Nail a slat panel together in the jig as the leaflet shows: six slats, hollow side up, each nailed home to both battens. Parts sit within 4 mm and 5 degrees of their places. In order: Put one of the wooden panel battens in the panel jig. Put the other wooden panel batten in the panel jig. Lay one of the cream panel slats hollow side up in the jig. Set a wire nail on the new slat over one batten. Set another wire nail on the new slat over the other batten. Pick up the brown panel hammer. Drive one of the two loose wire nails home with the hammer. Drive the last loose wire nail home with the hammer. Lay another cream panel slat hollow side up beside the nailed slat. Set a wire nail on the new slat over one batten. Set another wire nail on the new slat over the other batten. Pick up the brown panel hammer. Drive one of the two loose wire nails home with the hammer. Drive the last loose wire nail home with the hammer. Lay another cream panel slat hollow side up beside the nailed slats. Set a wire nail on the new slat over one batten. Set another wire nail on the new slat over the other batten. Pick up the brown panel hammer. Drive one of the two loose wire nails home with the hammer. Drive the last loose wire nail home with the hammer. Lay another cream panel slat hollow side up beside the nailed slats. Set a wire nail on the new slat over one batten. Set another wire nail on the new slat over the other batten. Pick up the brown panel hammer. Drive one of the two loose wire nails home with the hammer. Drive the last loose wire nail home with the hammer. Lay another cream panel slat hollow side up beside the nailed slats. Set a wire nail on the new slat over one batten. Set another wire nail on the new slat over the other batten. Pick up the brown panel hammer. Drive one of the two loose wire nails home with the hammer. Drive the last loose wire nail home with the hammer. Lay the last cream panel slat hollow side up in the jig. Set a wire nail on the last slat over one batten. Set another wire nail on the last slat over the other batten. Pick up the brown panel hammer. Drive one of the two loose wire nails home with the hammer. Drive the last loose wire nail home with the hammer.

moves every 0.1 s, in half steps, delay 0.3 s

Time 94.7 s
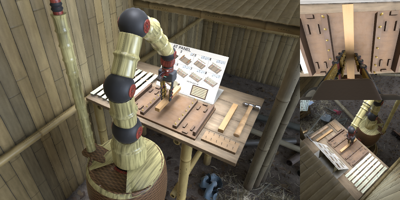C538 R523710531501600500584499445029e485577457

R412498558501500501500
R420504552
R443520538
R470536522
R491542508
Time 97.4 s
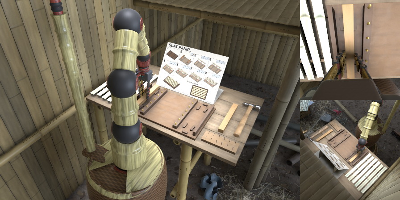C538 R490721551501600500584499445029e479582473

R501496499
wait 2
R500502497
R500510497
R500514497
R500512497
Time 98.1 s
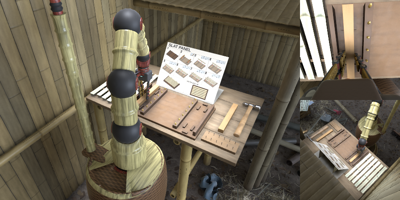C538 R490721551500600500584500445029e479582473

R500510497
hold
hold
R500502497
R500496497
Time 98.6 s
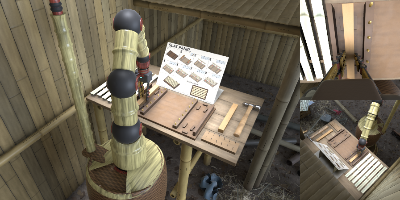C538 R489723551501600501583500445029e479583474

R500490497
R500484497
hold
R501490496
hold
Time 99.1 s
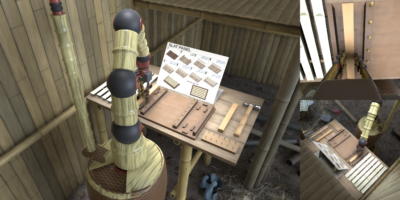C538 R489722551500600500584499445029e479582474

hold
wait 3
R500502497
R500510497
R500514497
R499510499
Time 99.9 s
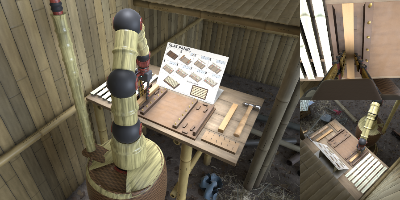C538 R489721551500600500584500445029e479582473

R500504497
R500502497
hold
hold
R500500497501502499514
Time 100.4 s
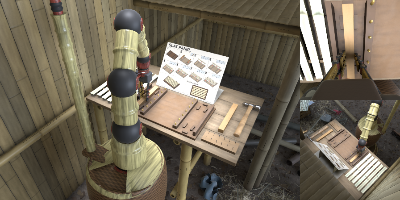C538 R489724551500600499584500445029e479583475

R500498497501502499509
hold
hold
hold
hold
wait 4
